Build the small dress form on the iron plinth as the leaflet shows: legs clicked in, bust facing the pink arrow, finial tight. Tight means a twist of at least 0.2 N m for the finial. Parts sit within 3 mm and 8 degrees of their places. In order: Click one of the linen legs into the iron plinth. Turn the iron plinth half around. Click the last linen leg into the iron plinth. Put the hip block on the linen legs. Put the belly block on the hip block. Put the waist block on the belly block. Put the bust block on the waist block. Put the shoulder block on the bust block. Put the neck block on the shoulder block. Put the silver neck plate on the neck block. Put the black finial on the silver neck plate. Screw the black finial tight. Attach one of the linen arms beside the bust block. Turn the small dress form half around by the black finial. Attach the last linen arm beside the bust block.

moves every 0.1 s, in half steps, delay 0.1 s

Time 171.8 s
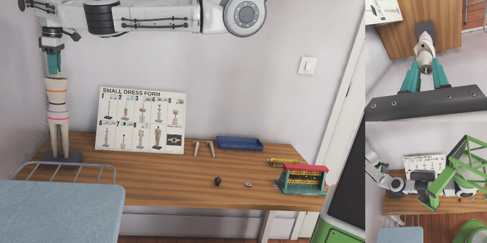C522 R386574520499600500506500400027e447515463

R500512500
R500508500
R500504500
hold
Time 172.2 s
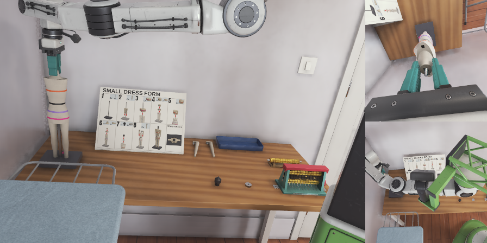C522 R386575520499600500506500400027e447516463

hold
R500502500500500500519
hold
hold
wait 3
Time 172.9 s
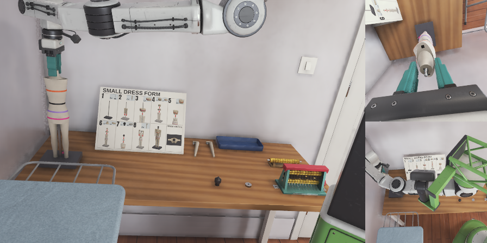C522 R386576520499600500506500400041e447516463

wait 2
R502496500
R502488500
R504476500
R510468497500502500500
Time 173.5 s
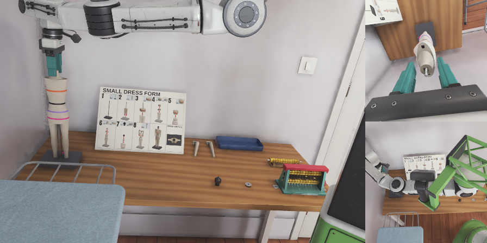C522 R386575520499600500506500400046e447515463

R526464496500508500500
R548466497500514500500
R576476495500518500506e502500440
R600492496500522498500e508510431
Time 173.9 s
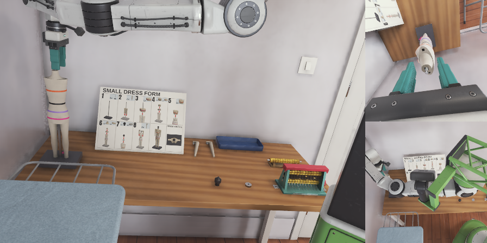C522 R392568519498600500500500400046e446513457

R612510497500524498500e510524439
R616528501500522498500e513532449
R617540505500518498500e514538461
R615552511500512498500e513542477
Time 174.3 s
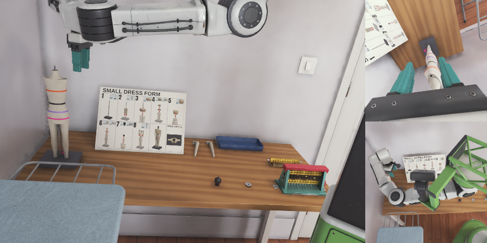C522 R414569519498600500484500401052e449517443

R613558513500510498500
R611560513500508498500
R611560513500508498500
R611560515500508498500e512546505
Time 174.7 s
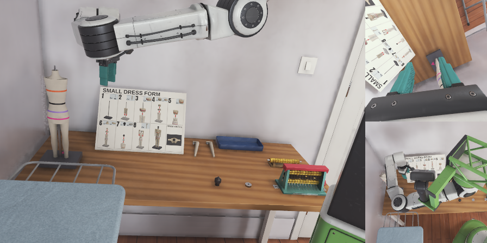C522 R438581521498600500476500403052e451527439

R611560513500508498500e511542513
R611560513500508498500e513546517
R609558515500510498500e514546525
R609558515500510500500e514546531
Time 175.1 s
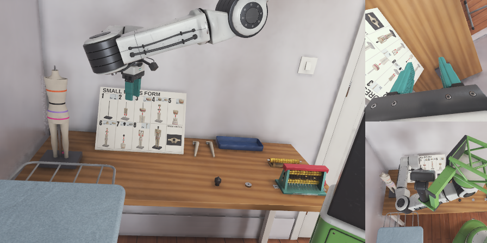C522 R462594524499600500470500404052e454537442

R609558513500508500500e516548535
R611558513500508498500
R609558511500508498500
R609558507500508500500
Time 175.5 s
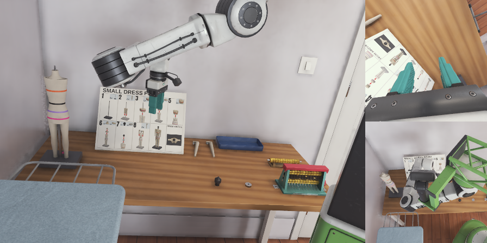C522 R486607527499600500464500407052e458548449

R610556501500508500500
R612554493500508500500e531548538
R611552483500508500500e532544532
R611548475500508500500e538546526
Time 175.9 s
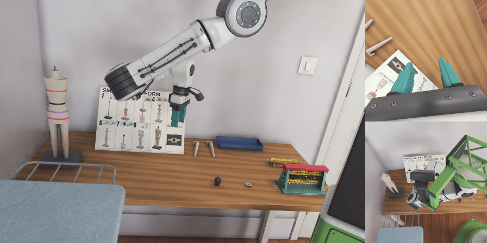C522 R509619527499600500459500409052e464559458

R610548469500506498500e542548523
R610548467500506498500
R610548467500508500500
R612546467500508500500
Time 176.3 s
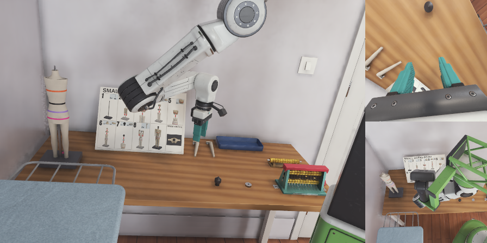C522 R533630521500600500454500411052e473569464

R610548467500506500500
R610548467500506500500
R610548467500508498500
R610546467500508498500
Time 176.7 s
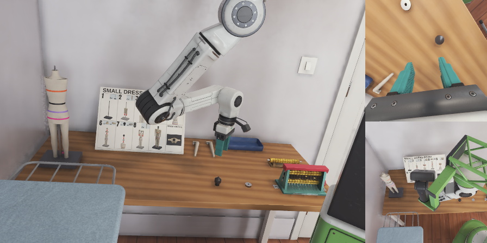C522 R557641514499600500450500414052e487580469

R604544469500506500500
R592538472500506500500
R571530477e553520513
R547520485e531508520
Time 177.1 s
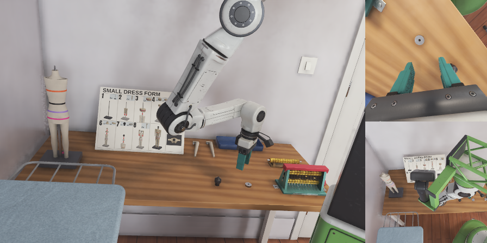C522 R579650508500600500445500416052e503589472

R528512492500502500500e515502521
R512504497
hold
hold
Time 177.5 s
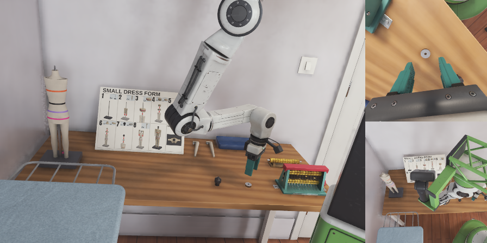C522 R586653505499600500444500417052e508590476

hold
R500508500
R500520500
R500538500
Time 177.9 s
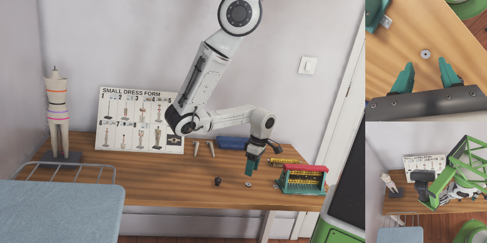C522 R586655505500600500444500417052e508590476

R502550502
R502554502
R500550500
R500540500
